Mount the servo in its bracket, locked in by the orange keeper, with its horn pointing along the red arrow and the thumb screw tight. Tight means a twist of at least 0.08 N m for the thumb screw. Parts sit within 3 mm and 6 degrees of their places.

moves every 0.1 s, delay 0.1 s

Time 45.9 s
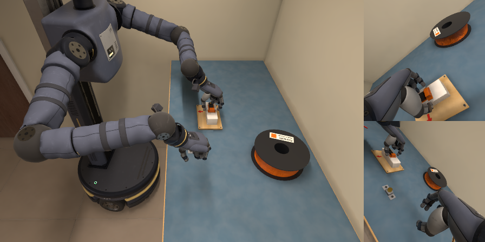C544 R505652364500600500593500538032t515523624i524571626m507570626r490540566l479539559e406609341 L530667442500600499400500499029t514483624i515423625m507457573r490459564l479461558e495620524

L500498499r500500501l500500501
L501497499
L501492500t501496500i501504500
L501486500t501491499i501509499m500500497r500500498l500500498
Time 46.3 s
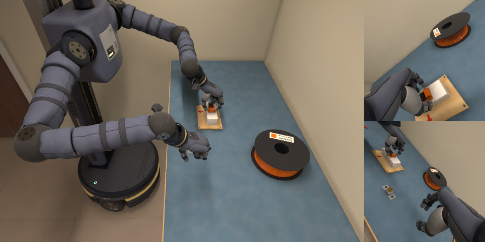C544 R505652364500600500593500538032t515523624i524571626m507570626r490540566l479539559e406609341 L530666442500600499400500499023t515479624i515427625m507456574r490460566l479461559e495619523

L500480500t500497500i500502500m499500500r499500500l501500500
L499479499t500503500i500497500r500500501l500500501
L499487499m500500502l500500501
Lt500504500
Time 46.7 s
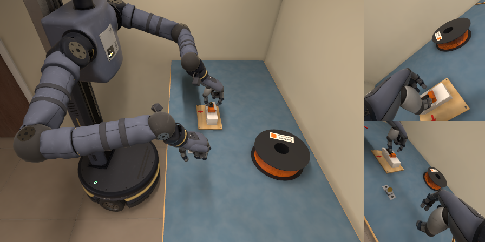C544 R505652364500600500593500538032t515523624i524571626m507570626r490540566l479539559e406609341 L530659442500600498400500499016t515475624i515430625m506456573r490460565l479461559e495616523

L500500501
hold
hold
Lt500504501i500494502m499500505
Lt500515502i502484503m499495524
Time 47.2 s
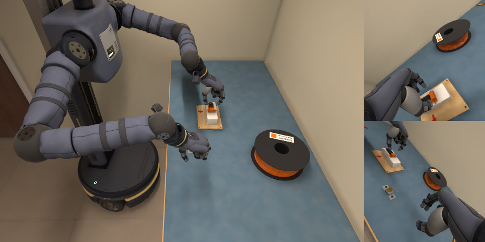C544 R505652364500600500593500538032t515523624i524571626m507570626r490540566l479539559e406609341 L530658442500600498400500499022t515479624i516428625m506456574r490460566l479461560e496616523

Lt500526500i505475500m498470544
Lt500527498i506475497m497447543
Lt500519497i506483497m499450525
Lm503470506
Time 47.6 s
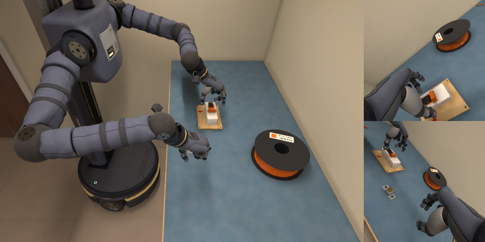C544 R505652364500600500593500538032t515523624i524571626m507570626r490540566l479539559e406609341 L530658442500600498400500499072t515503625i520403626m502429620r490460566l479461560e496616523

Lm503484499
hold
hold
hold
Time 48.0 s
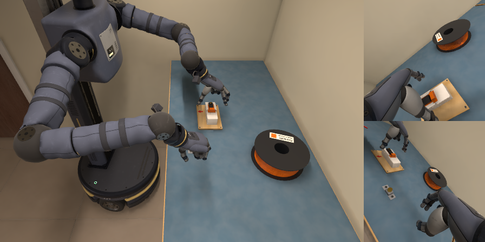C544 R505652364500600500593500538032t515523624i524571626m507570626r490540566l479539559e406609341 L530658442500600498400500499096t515512623i523395625m506395625r490460566l479461560e496616523

hold
Rt500498500i500502500m499498499
Rt499489502i498512502m498487491
Rt500477501i497524501m498478475
Rt500473499i495529498m500476460
Rt501475497i495520497m499488462
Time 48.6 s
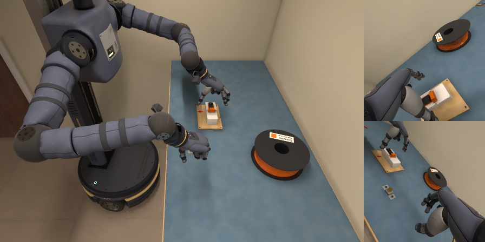C544 R505652364500600500593500538043t514512626i522584628m507556614r490540566l479539559e406609341 L530658442500600498400500499096t515512623i523396625m506394625r490460566l479461560e496616523

Ri494512497m501496479
Ri496504498m501500490
Rm501500496
hold
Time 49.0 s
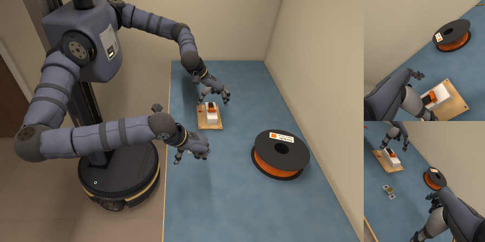C544 R505652364500600500593500538071t515488623i516605624m506544577r490540566l479539559e406609341 L530658442500600498400500499096t515512623i523396625m506394625r490460566l479461560e496616523

hold
hold
Rt500513501i500493500 L500498508501497500500t500488501i500509500m500509500
Rt500517501i500489500 L500495516501494500500t500484501i500512500m500513500
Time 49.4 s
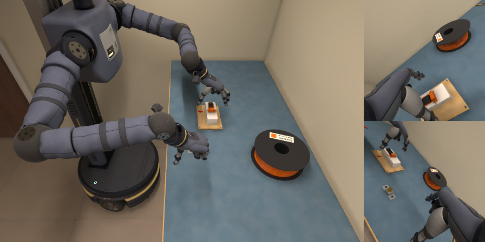C544 R505652364500600500593500538070t515488623i515601625m506544575r490540566l479539559e406609341 L530658442500600499400500498096t515511623i523396625m506394625r490460566l479461560e496616523

Rt500515501i500489500 L500494524501492500500t500486500i500512500m500513500
Rt500512500i500489500 L501494530501491500500t500488500i500512500m500513500e502497519
Rt500514500i500488500 L500497533500490500500t500486500i500513500m500512500
Rt500513500i500488500 L498499534500490500500t500486500i500512500m500512500
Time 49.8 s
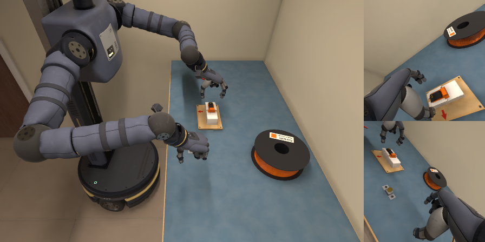C544 R505652364500600500593500538042t515508624i515586626m506544575r490540566l479539559e406609341 L531655453500600500401500486065t515493624i523413625m506412625r490460566l479461560e496615529

Rt500511500i500489500 L497501533500490501500t500489500i500512500m500512500
Rt500503500i500495500m500500499 L498501533501491501500t500498500i500505500m500510500e499501523
Rt500499500i500497500 L498501533501491500500t500498500i500505500m500505500
R500500501t500499500 L497501533500491500500t500502500i500501500m500499500
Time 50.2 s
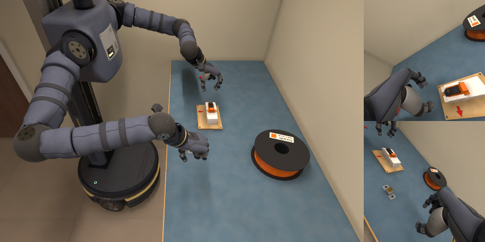C544 R505652364500600500593500538025t515519624i515574626m506544574r490540566l479539559e406609341 L530656468500600500404500472041t515481624i523426625m506426625r490460566l479461560e496616539

R500502507500501500500t500508499i501490498m500500499r500500499l500500499 L495501534500490501500t500495500i500503500m500501500r500500499l500500499e497499525
R500505513500503500500t500503500i500498500m500500501r500501500l500499500 L494501534500490501500t500498500i500501500r499500500l501500500e499488525
R499507519500504500500t500506499i500494499m500500501r500500499 L494501533501491500500t500495499i500503499m500503499r500500499e499480526
R499508523500505500500t499499501i499504501r500500501l500500501 L494501532501491500500t500499500i501500500m500501500r500500501e498478525
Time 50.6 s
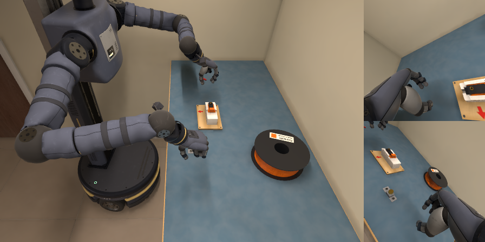C544 R505654368500600500594500535019t515522624i516569625m506544574r490540566l479539559e406610341 L528656482500600500409500458036t515479624i523428625m506427625r490460566l479461559e495615550

R499508524500505500500 L495502533500490500500t500501500e497478525
R499509523500505500500t500498500 L496503535500490500500e495480525
R500508524500505500500 L497504535500491501500t500501500i500499500e493484525
R501508525500505500500 L497504534500491501500e492485523
